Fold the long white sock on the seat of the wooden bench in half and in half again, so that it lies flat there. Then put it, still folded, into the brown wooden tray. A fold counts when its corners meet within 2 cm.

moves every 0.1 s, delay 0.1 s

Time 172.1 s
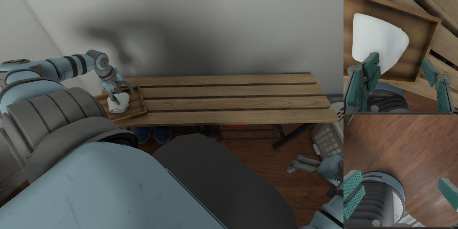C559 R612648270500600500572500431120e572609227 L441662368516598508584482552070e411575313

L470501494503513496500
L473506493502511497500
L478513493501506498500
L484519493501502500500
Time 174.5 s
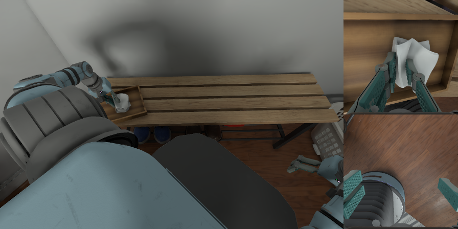C559 R612648271500600500572500431120e571609228 L429674368524597507592475531016e417587311

L509481501497500500500
L510476501497500500500
L510473500497500499500
L511470500496500499500
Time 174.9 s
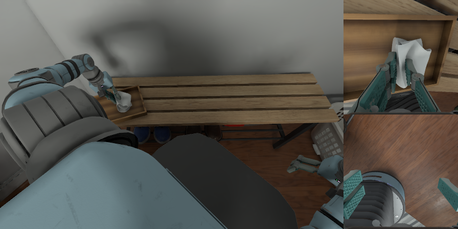C560 R612648270500600500573500431120e572609227 L432667369524597503592477533014e415583312

L511468500495500499500
L511466500495501499500
L510467500495501499500
L506478498496500500500
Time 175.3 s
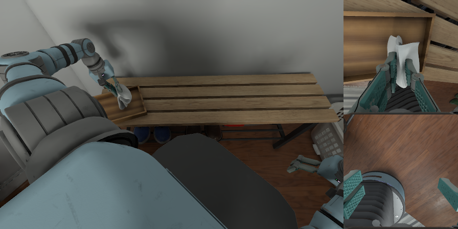C560 R612648270500600500573500431120e571609227 L437654370524597497592478534014e413573316

hold
hold
hold
hold
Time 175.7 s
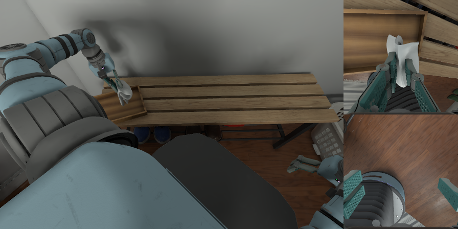C560 R612648270500600500573500431120e571609227 L439649371524597493592480534014e414571318

hold
L500498496
hold
hold
hold
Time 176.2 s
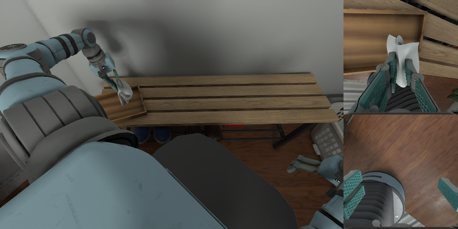C560 R612648270500600500572500431120e572609227 L439649371524597493592480534014e414571318

L520499498502502499500
L540499500503505499500
L548499502504506499500
L548499503505506498500
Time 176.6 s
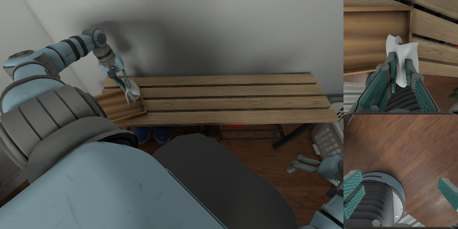C560 R612648270500600500572500431120e572609227 L450649372524597494593479529014e417576318

L548500503505506498500
L548500503504506499500
L547500502504506499500
L548500502504507499500
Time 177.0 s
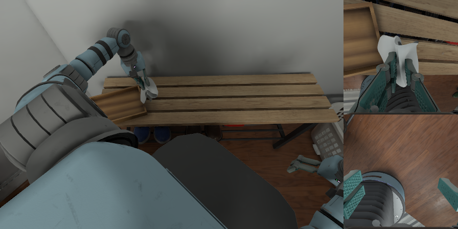C560 R612648270500600500572500431120e571609227 L474649375524597498595476519014e432591320

L548500502504507499500
L547500502504506499500
L546501502504506499500
L543502501504506499500
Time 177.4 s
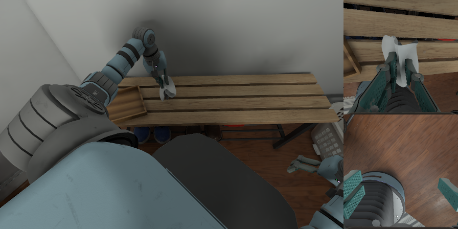C560 R612648270500600500572500431120e571609227 L493649377525597499596475509014e447597322

L543503500503506499500
L541504498502506499500
L539506497501506500500
L537507497501505500500
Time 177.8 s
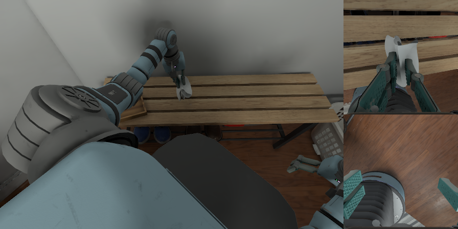C560 R612648270500600500572500431120e571609227 L512651377526597499597474500013e465599323

L533507496501505500500
L527508496501504500500
L510512496501502499500
L495516495501501499500
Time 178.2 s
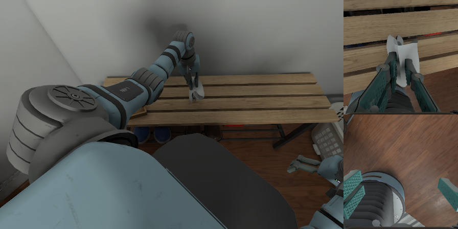C559 R612648270500600500572500431120e571609228 L525654377525597497597475494013e480595324

L484517494
L480515493
L479512493501501500500
L478510493
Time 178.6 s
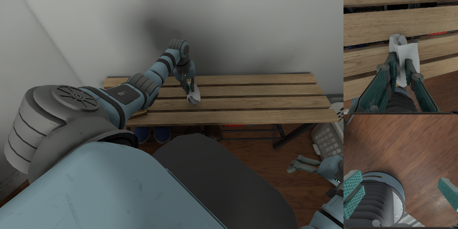C560 R612648270500600500572500431120e571609227 L518662375526597498596474493013e474600321

L478509492
L477510492
L478510492
L479510492
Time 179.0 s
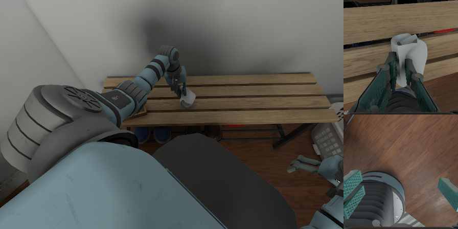C560 R612648270500600500572500431120e571609227 L509666373526597498596474493013e466604319

L481511492
L481511492
L483510492
L483510493
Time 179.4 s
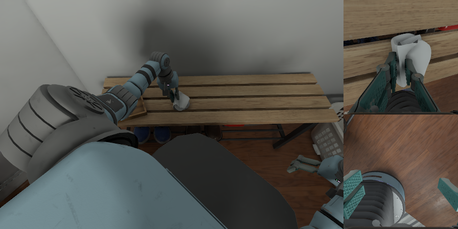C560 R612648270500600500573500431120e571609227 L502670370526597498596474493013e460605317

L484510493
L486508493
L491505495
hold
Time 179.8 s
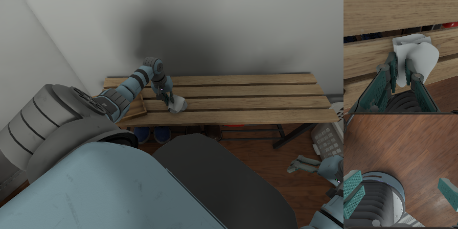C559 R612648270500600500573500431120e571609228 L496674368526596498596474493013e454607314

hold
hold
L499502498
L498503498500500501513
L495503498
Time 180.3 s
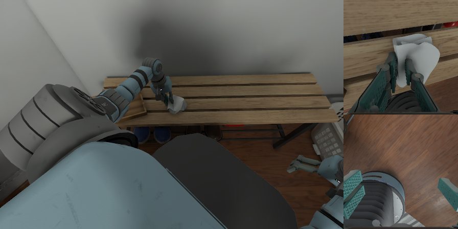C559 R612648271500600500573500431120e571609228 L496674368526596498596474493014e454607314

L493502498500500501524
L492502499
L491503499500500500521
L492503499
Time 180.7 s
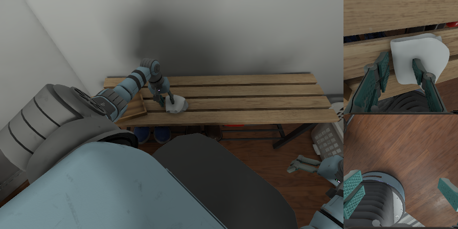C559 R612648270500600500572500431120e571609228 L493675368526597498596474493044e453606314

L492501499
L495490499
L498479499
L501476499501499502500
